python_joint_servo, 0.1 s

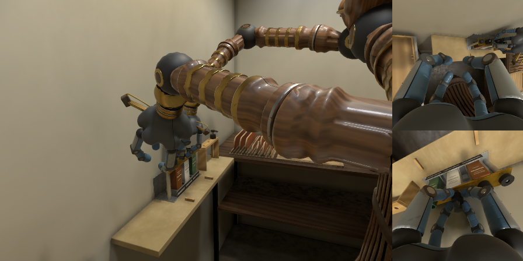R joints 18 99 -118 98 -101 59 -119, 711 6 158, 24 0 -97, 88 41 22, 31, tips 0 -25 179, 25 0 178, 0 25 180, -26 0 179. L joints 95 75 -91 129 -96 61 -10, 582 377 297, 46 -41 -79, 59 -52 62, 43, tips 0 31 179, 31 0 179, 0 -31 179, -31 0 179. Torso joints 455. Base. Camera 201 961 552, 40 -88 -27, -91 -41 -4
right.servo_j([0.308, 1.722, -2.064, 1.713, -1.759, 1.025, -2.079])
right.gripper.move(0.031)
right.move_thumb(0.000, -0.025, 0.179)
right.move_index(0.025, 0.000, 0.178)
right.move_middle(0.000, 0.025, 0.180)
right.move_ring(-0.026, 0.000, 0.179)
left.servo_j([1.663, 1.314, -1.580, 2.247, -1.668, 1.068, -0.181])
left.gripper.move(0.043)
left.move_thumb(0.000, 0.031, 0.179)
left.move_index(0.031, 0.000, 0.179)
left.move_middle(0.000, -0.031, 0.179)
left.move_ring(-0.031, 0.000, 0.179)
torso.move(0.455)
base.move(0.000, 0.000, 0.000)

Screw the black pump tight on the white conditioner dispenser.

right.servo_j([0.338, 1.662, -1.997, 1.710, -1.805, 1.095, -1.714])
right.gripper.move(0.013)
right.move_thumb(0.000, -0.015, 0.173)
right.move_index(0.012, 0.000, 0.171)
right.move_middle(0.000, 0.009, 0.171)
right.move_ring(-0.012, 0.000, 0.171)
left.servo_j([1.663, 1.315, -1.579, 2.246, -1.666, 1.069, -0.182])
left.move_index(0.032, 0.000, 0.179)
left.move_middle(0.000, -0.032, 0.179)
